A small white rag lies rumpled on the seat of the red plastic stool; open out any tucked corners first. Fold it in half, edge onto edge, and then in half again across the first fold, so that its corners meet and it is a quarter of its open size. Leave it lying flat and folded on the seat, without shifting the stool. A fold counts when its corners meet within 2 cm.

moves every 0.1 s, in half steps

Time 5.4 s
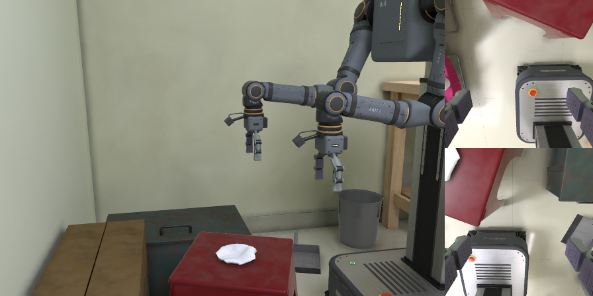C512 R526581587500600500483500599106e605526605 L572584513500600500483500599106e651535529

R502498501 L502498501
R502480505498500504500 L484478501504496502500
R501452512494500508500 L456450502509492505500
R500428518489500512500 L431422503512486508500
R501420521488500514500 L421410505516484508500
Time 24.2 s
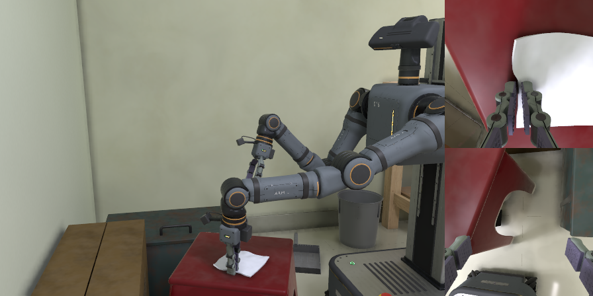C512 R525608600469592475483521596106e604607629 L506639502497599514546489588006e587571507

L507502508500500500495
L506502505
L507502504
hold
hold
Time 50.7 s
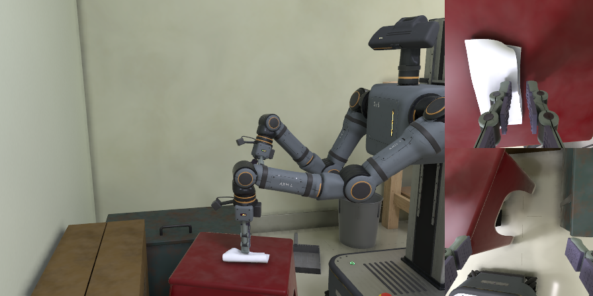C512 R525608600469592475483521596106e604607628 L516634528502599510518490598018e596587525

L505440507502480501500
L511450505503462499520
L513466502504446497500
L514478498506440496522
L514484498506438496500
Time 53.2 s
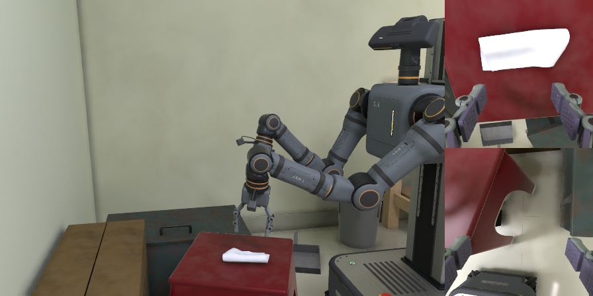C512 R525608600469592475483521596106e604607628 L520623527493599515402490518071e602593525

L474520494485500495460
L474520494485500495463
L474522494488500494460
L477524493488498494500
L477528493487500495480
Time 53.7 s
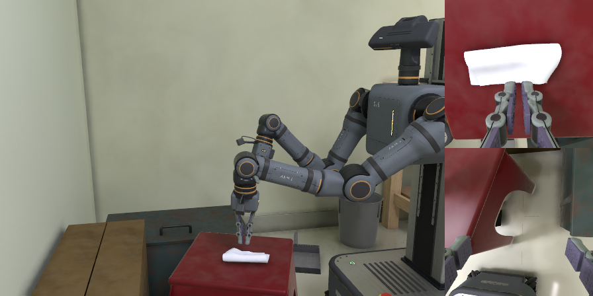C512 R525608600469592475483521596106e604607628 L514629526499600505402498518006e596586526

L480532495488500496500
L486538497492500498500
L492538498
L499534497
L501520498
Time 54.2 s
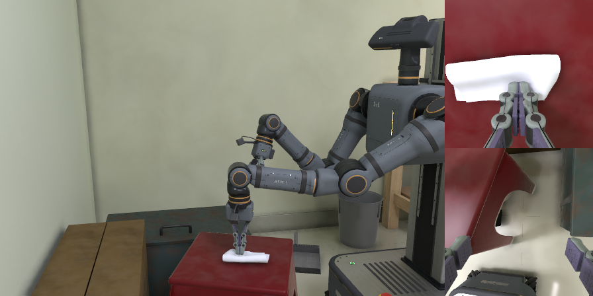C512 R525608600469592475483521596106e604607628 L512637525500600500402500518000e593582525

hold
hold
hold
L503472499500500500510
L506448501502500501523
L513436505507500504500
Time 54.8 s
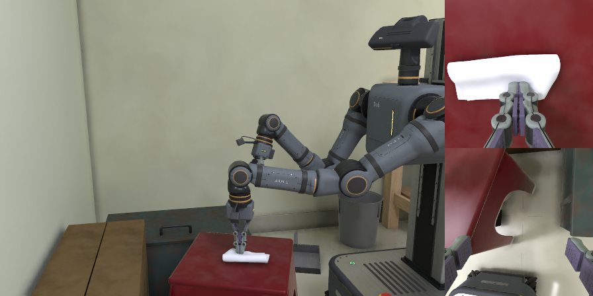C512 R525608600469592475483521596106e604607628 L512636525500600500402500518000e593583525

L524446506511500505540
L529460506512500506538
L530470506512502506540
L530474506515502505533
L530476506515502505539
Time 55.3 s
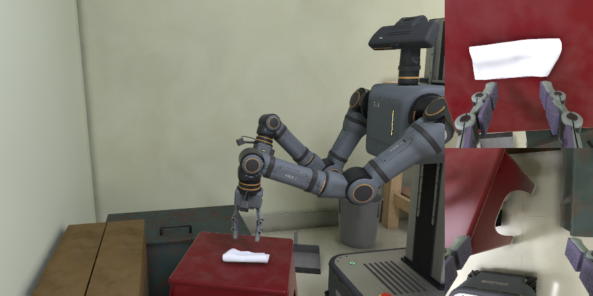C512 R525608600470592475483521596106e604607629 L517625526494599509402493518059e599590526

L529476506514500507500
L530478506514502507531
L530476506514502507500
L529478506513502505500
L519484503
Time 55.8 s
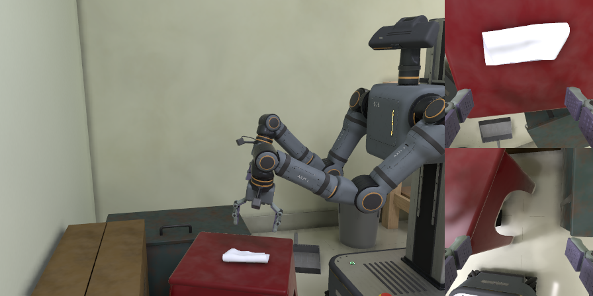C512 R525608600469592475483521596106e604607629 L524620528489597520403485518104e605596526

L510492503504500500500
L503496499502500501500
hold
hold
L493504501494522504489
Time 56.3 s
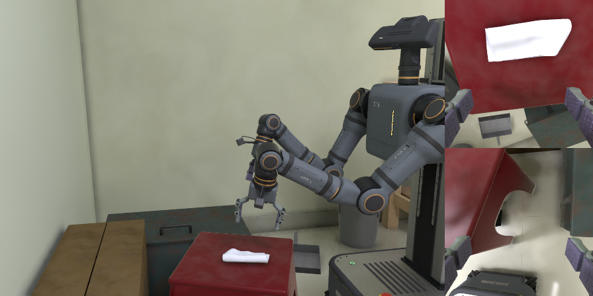C512 R525608600469592475483521596106e604607628 L525619528488597522403484518104e605596525

L486510502487542504478
L479514501481558506500
L479516501479560505467
L478516500481560506500
L480516499482560504475
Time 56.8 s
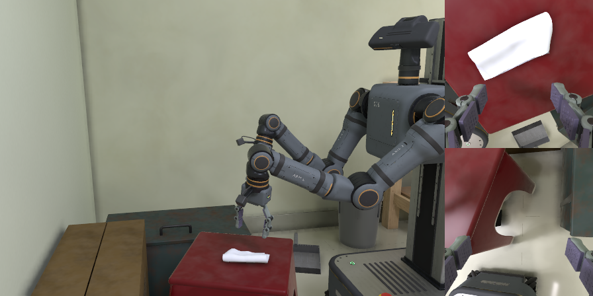C512 R525608600469592475483521596106e604607628 L520623528492599514418485555071e602593527

L479516498483562503500
L480516499483562503487
L479516501484562501500
L479516501484562501484
L478514500483562498500
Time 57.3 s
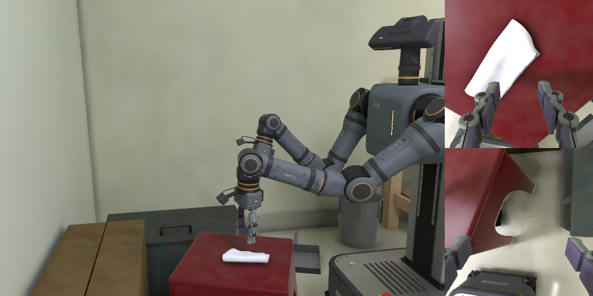C512 R525608600469592475483521596106e604607628 L515627528496600504453494588043e597588528

L480516499483562498484
L480514499486562497500
L480518499487560495488
L482524500489552495500
L487532500491540495500
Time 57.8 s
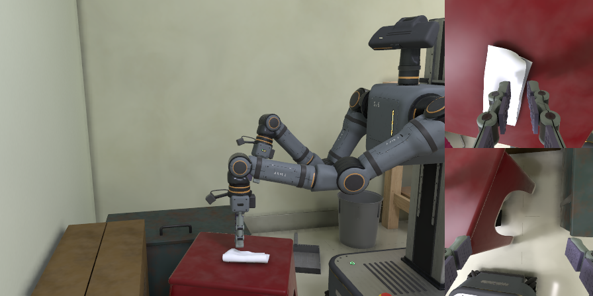C512 R525608600469592475483521596106e604607628 L511631528499600494498506600021e592581529

L493536501495524497500
L498534499497510501495
L501522498
L502510496501500503495
L502500496
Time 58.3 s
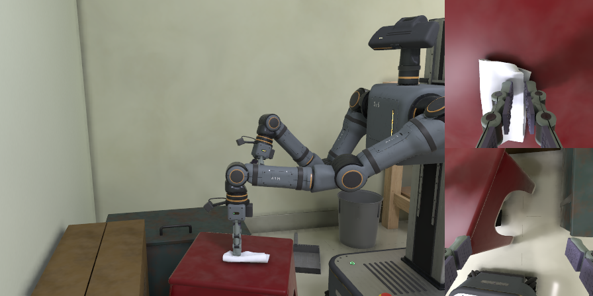C512 R525608600469592475483521596106e604607628 L509638528499600492509508599011e591580528

L503498495500500500497
L503498495
L501498494500500500495
hold
L500500496
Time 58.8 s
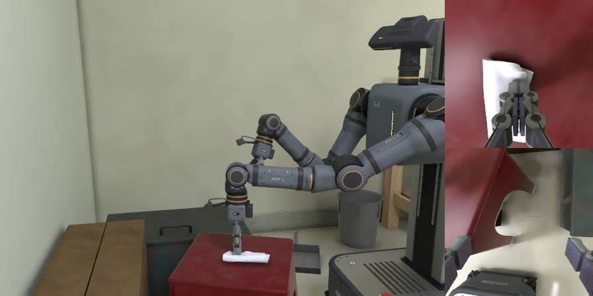C512 R525608600469592475483521596106e604607629 L509638527499600492509508599000e591580528

L502500496
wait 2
L503498499
hold
L503496499500500500513
L503482499
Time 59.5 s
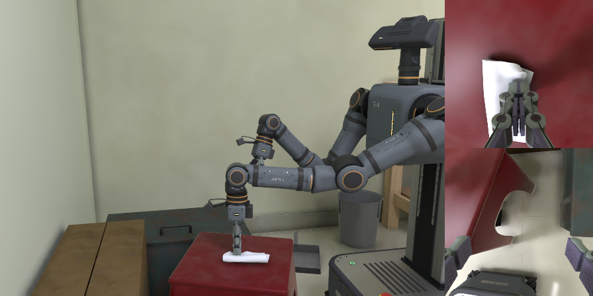C512 R525608600469592475483521596106e604607628 L509638526499600492509508599000e591580527

L504466500500500500529
L513460502501500498500
L523466503504500497540
L529476504505500496500
L531482505
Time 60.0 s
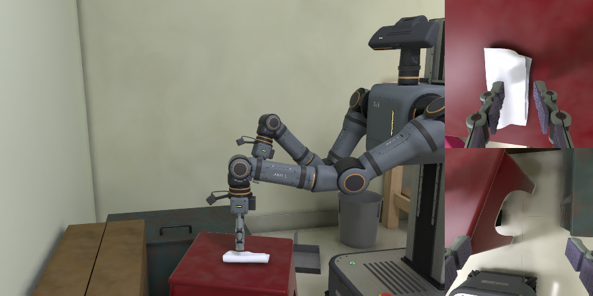C512 R525608600469592475483521596106e604607629 L513631527500600494509506599043e593583529

L523488503502500496500
hold
hold
L503498499
hold
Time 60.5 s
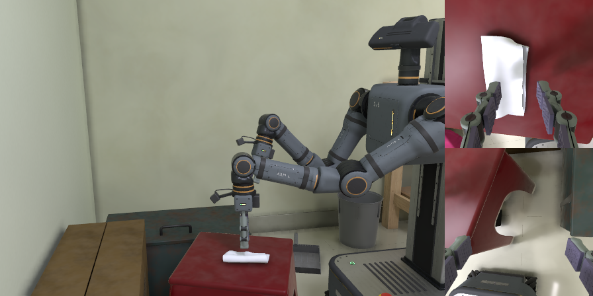C512 R525608600469592475483521596106e604607629 L515630527502600494509505599044e595584529

L504494502502498501505
L510482503507486499500
L518470505512472499513
L521468504513456500500
L519474503511446501511
